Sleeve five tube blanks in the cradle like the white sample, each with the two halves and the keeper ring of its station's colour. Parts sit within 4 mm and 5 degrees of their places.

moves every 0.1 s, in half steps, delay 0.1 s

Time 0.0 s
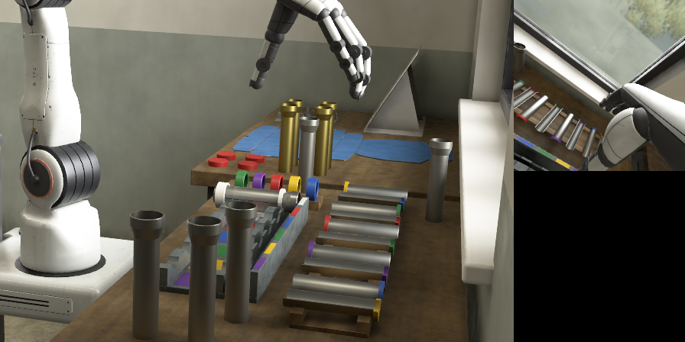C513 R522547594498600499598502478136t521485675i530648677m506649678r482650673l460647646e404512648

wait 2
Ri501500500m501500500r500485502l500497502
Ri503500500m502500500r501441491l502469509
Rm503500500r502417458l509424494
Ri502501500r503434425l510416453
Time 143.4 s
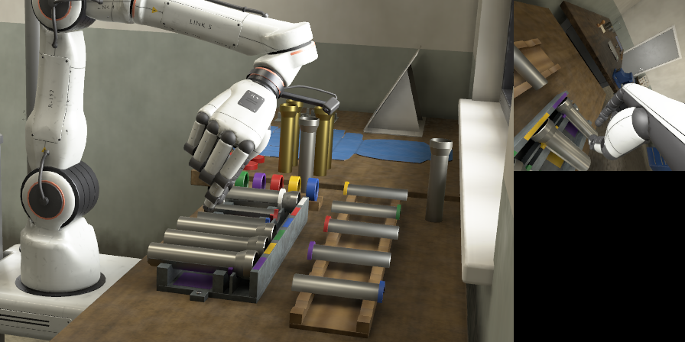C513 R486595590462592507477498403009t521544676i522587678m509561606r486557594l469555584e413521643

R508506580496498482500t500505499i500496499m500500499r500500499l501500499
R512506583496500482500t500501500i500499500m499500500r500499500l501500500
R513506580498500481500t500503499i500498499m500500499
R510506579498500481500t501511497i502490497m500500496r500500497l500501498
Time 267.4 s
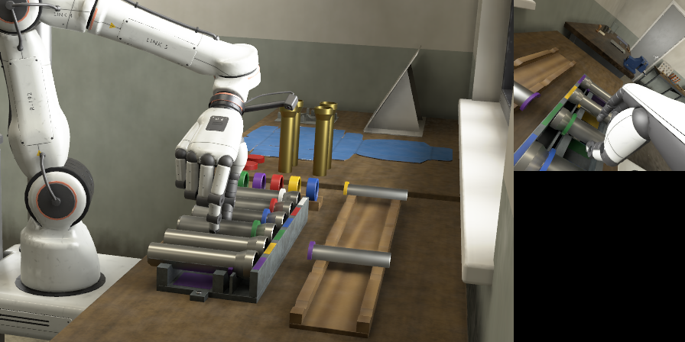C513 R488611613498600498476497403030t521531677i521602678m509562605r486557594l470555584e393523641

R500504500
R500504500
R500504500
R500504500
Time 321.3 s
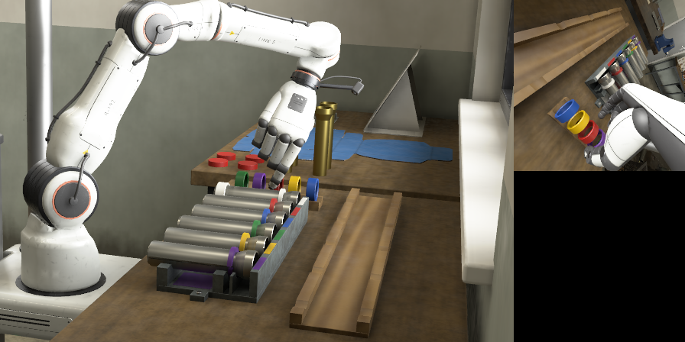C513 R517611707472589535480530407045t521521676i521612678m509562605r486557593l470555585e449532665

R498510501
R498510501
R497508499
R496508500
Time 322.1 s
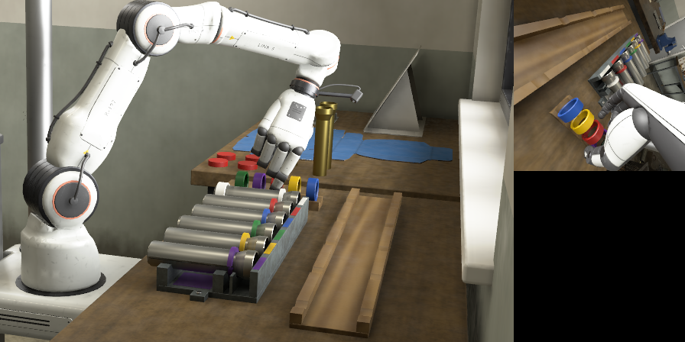C513 R517616708472589535479530407045t521521676i521612678m509562605r486557593l470555585e450533666

R497506499
hold
hold
R499498498
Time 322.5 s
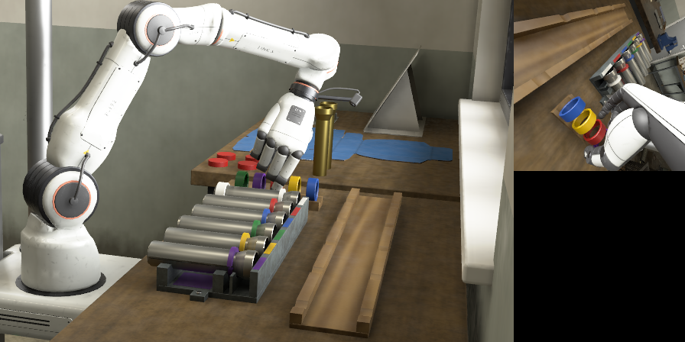C513 R517617708472589535479530407044t521521676i521612678m509562605r486557593l470555585e450533666

hold
Rt500502500i500499500
Rt500506500i500495500
R497500499
Rt500505500i500495500
Rt500504500i500495500
R499498498i500495500
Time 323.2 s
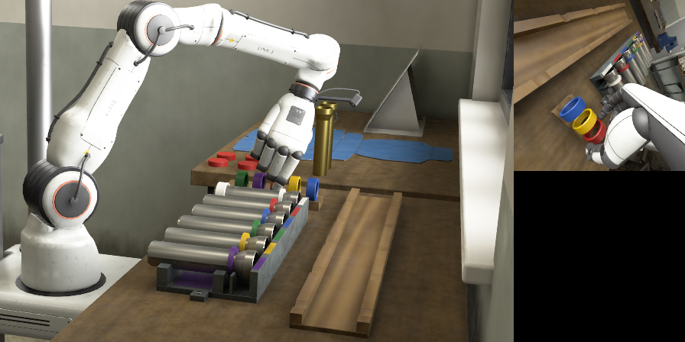C513 R517617708472589535479530407035t521527676i521606678m509562605r486557593l470555585e450533666

Rt500499500i500495500
Ri500495500
Ri500495500
Ri499495500
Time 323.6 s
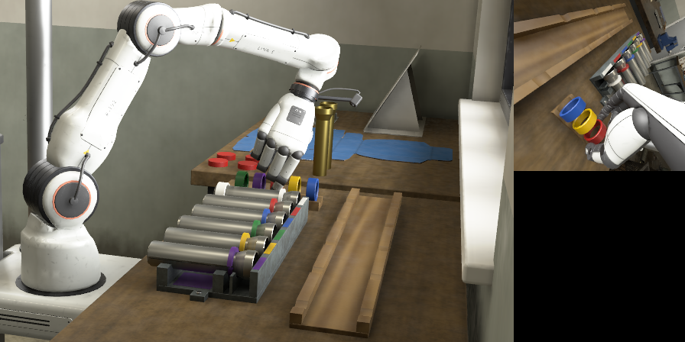C513 R517617708472589535479530407033t521527676i522600678m509561605r486557593l470555585e450533666

Rt501501500i500499500
Rt501506500i501495499m500500499r500500499l501500499
Rt501511499i502490498m500500495r500500496l501501496
Rt500513498i501488497
Rm500500495r500500496l501501496
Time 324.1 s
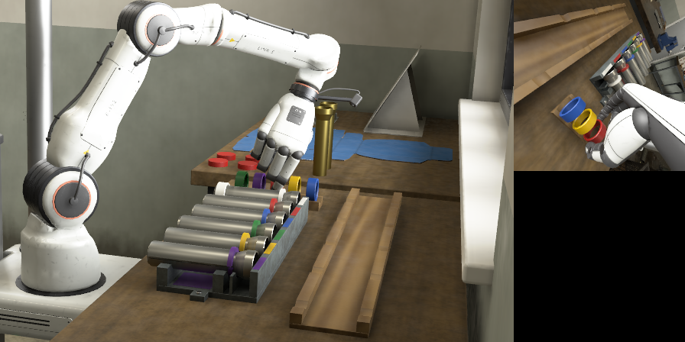C513 R517617708472589535479530407030t522529676i522599678m509562601r486557590l470556581e450533666

Rt501513498i501487497m500500496r500500496l501501497
Rm500500496r500501496l500501497
Rm500500496r500501496l500500497
R499490498m500500496r500501496l500501497
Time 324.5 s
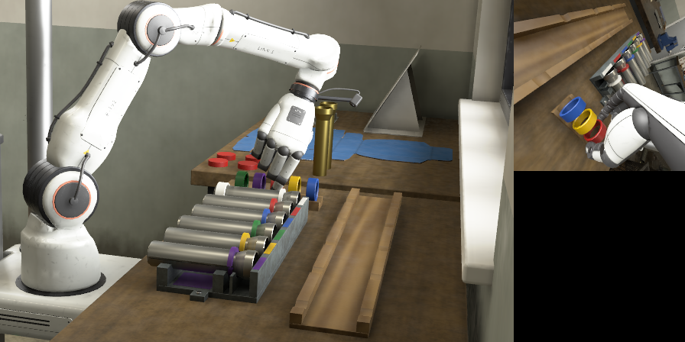C513 R517617708472589535479530407030t521529677i522599678m509562596r486558585l470557577e450533666

R498480496m500500496r500501496l500501497
R497466495m500501496r500501496l500501497
R497456495
R497446493m500502498r500502498l500501498
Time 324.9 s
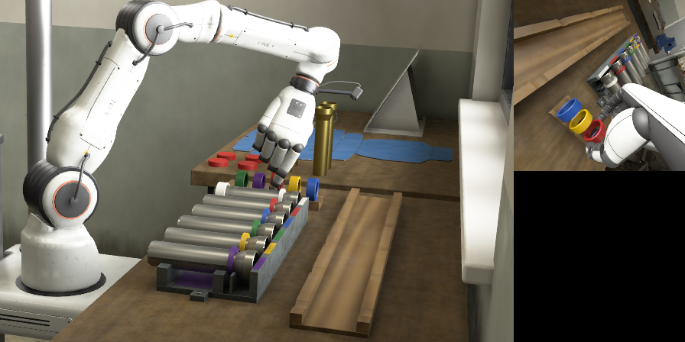C513 R517611707472589535479530407030t522529677i522599678m509563590r486559581l470558573e449532665

R494438492
R480444481499500503500
R462456465495500503500
R451474450491500504500
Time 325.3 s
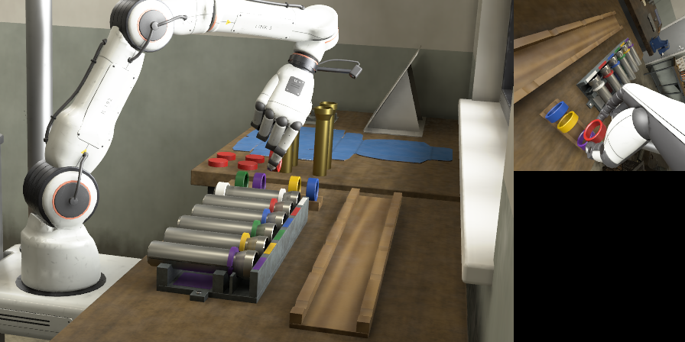C513 R513599703472590534479529407031t522529677i522599678m509564589r486560580l469559572e444529662

R445488444491500504500
R444496440489500505500
R444496440489500505500
R443496438489500505500
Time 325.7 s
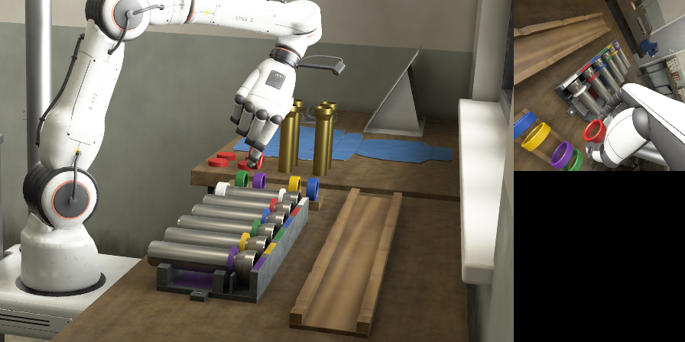C513 R501598690470591528478522405031t522529677i522599678m509564589r486560580l469559572e433524655

R442496436487500506500
R442498436487500506500
R439502435487500506500
R440500437487500506500
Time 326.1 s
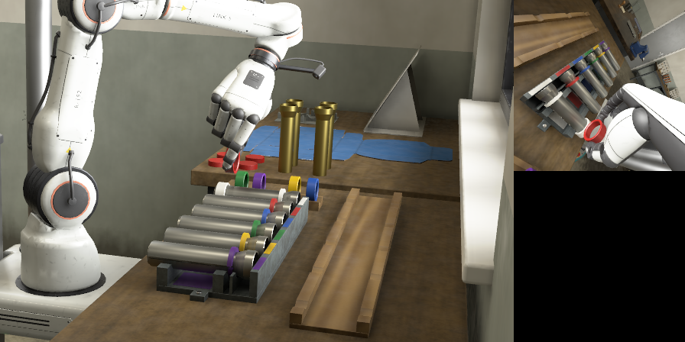C513 R488597677468592522477515404031t522529677i522599678m509564589r486560580l469559572e422522648

R441498439487500506500
R449510442489500505500
R457528445491500504500
R471538456
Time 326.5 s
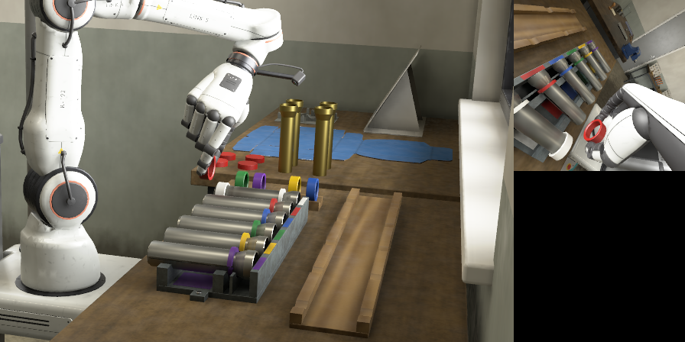C513 R477600664466593516477508403031t522529677i522599678m509564589r486560580l469559572e411521643

R486542474497500503500
R493536485
R496526491
R495514494
